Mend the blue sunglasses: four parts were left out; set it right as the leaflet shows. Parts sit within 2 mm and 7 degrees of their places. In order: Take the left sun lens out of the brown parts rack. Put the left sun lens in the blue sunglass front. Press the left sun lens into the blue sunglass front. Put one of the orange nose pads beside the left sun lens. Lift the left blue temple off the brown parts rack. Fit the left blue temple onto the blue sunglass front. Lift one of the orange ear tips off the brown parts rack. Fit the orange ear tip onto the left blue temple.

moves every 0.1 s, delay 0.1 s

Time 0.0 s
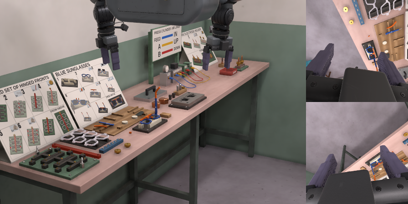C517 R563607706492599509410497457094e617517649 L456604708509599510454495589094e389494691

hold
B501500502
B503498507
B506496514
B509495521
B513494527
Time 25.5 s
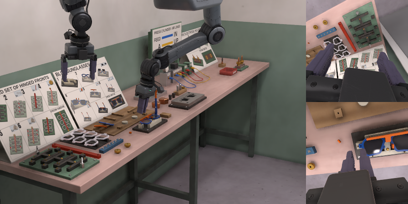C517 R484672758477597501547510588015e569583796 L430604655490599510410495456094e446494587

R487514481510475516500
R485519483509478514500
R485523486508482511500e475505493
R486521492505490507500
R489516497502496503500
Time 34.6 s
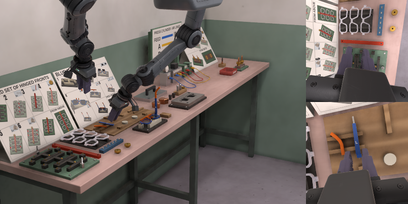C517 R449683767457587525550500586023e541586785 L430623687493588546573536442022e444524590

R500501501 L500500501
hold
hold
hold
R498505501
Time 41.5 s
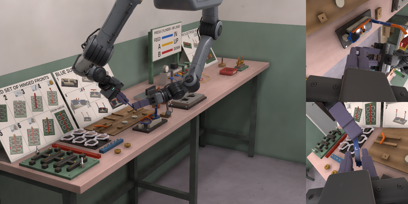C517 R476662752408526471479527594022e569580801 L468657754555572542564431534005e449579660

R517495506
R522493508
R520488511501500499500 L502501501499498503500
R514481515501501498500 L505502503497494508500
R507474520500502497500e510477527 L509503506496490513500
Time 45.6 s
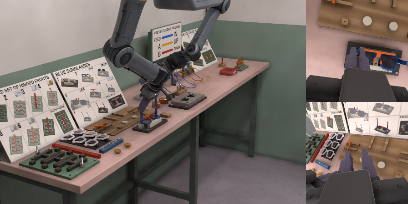C517 R483644793413546484497528596022e582552829 L484670762456586526550500587005e466584678

hold
hold
hold
hold
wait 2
L503493498
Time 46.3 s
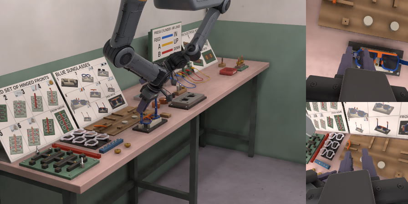C517 R483644793413546484497528596022e582552829 L483671761456586525550500587021e466584678

L507485495
L510480494
L511477492
L510474491501501499500
R499500498501500499497 L506473488501503496500
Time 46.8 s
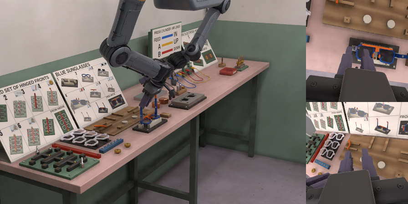C517 R483644793413546484497528596022e582552829 L487662759456586526550500587021e462583677

R490503490501503495500 L492476484503507492500
R480506481501506491500 L479479480506510487500e477498434
R473510474502508488500 L471481478507511486500e489498420
R473514473502510486500 L471481479507512486500e502496422
R474520474502510486500e468528484 L472480480507512486500e510493432
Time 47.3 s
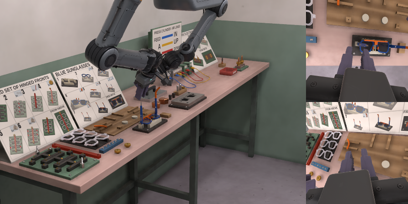C517 R474648784419559493510525596019e574560825 L480648749479590539562481577021e454580644

R473525474503510487500e464530478 L471480477507512486500e505488448
R472529474503510487500 L471480475507513485500e491481461
R472531472503510486500 L470479474507513484500e478475471
R472532472503511486500 L471479475506513484500
R472532472503511487500 L473479477506512485500
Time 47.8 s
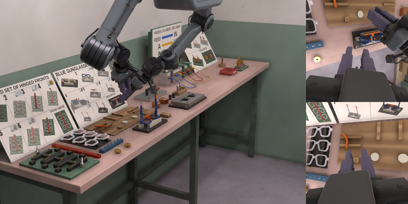C517 R459663770437577511533514593019e553577808 L465636736514584552569454556021e448570623

R475532475503510487500 L476480479506511486500
R476532479503509489500 L478482481505510487500
R480528486502507492500 L481485485505508489500
R486523495501504496500 L483487487504507491500
R493516502501501498500 L489491490503505493500
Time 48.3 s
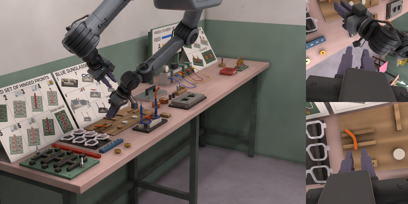C517 R446679758456586523550502587019e535585785 L453627725542573555565434538021e440559617

R496509503
R497504501 L500500500500501499500
hold
hold
hold
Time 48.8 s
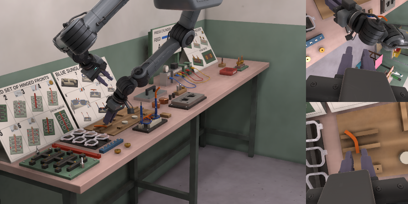C517 R444683759457587524550501587019e533585782 L451625723547569554563430535021e439559617

L500500500
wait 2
R498505501
R496510503500501500500
R495511503
R495509502
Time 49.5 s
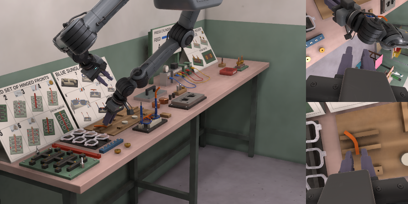C517 R443685760457587524550501586019e532585781 L451625723547570554563430535021e439559617

R496507502
R497506502
hold
R500501501
hold
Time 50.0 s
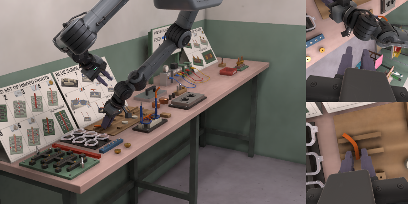C517 R441689761457587525551501586019e529584777 L451625723547570554563430535021e439559617

R500500500500500499487
hold
R499500500
hold
hold
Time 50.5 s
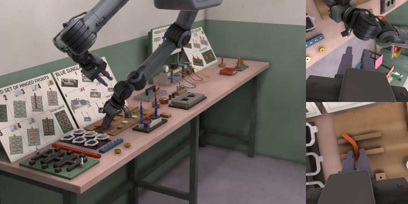C517 R441689761457587525551500586007e528584777 L451625723547570554563430535021e439559617

hold
hold
hold
R502488499500500501497e506499513
R505475498e514499524 L501500502
R510466499500497503500e522498532 L508501513
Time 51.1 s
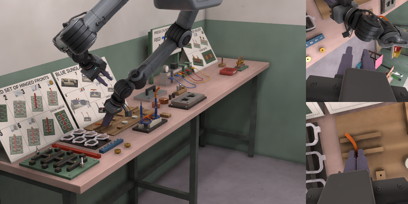C517 R442685760457587524551501586006e529584779 L451625723547570554563430535021e439559617

R514463497499494507500e527496538 L516501524500501500500
R521467498499490513505e529491542 L523501534499502500500
R524471498498486517500 L526503539499503500500
R527473498498484519500 L526506539
R527474498498484520500 L525510534500502500500
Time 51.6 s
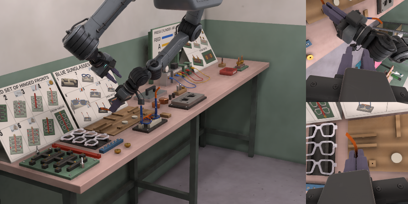C517 R452667759437576513533512593005e544581799 L461626740549570552564430533021e439566629

R527474497498485520500 L519512524
R527473497498485520500 L513513516
R527473496498484520500 L507510508
R528473497498484519500e520486518 L503505503
R526474497498486518500e516487515 L501501501
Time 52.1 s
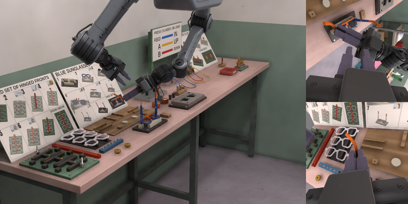C517 R467653757414549488499522598006e558573813 L469632750550570551564430532021e442572641

R523477497499487516500
R518483497499490513500
R513488498499493510500 L500500500
R508492499499495506500
R505496500500497503500
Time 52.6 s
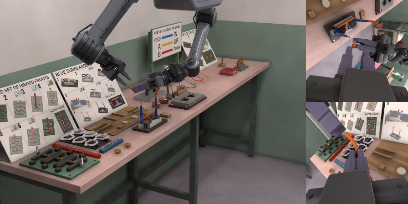C517 R477643756408527470475521595006e566568819 L469632750550570552564430532021e442573641

R502498500 L500500501
R501500500500500501500
R500500500
hold
hold
hold
